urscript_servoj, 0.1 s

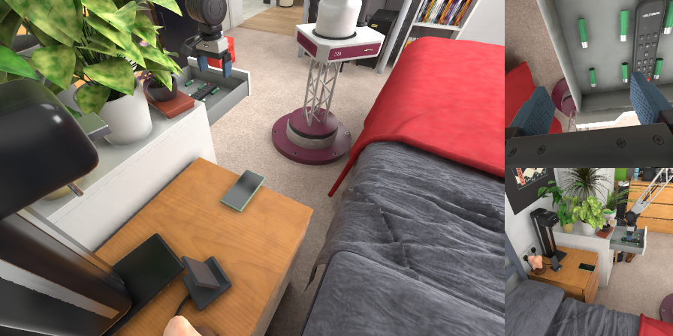R joints 63 17 29 106 -1 28 -18, 346 -632 178, -1 0 -100, -70 -72 1, 94. Camera 1154 -680 527, -66 14 -74, 23 97 -2
servoj([1.0927, 0.2977, 0.5029, 1.8549, -0.0147, 0.4854, -0.3079])
rq_move(0)

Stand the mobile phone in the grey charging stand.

servoj([1.0270, 0.2960, 0.5004, 1.8501, -0.0077, 0.4962, -0.2494])
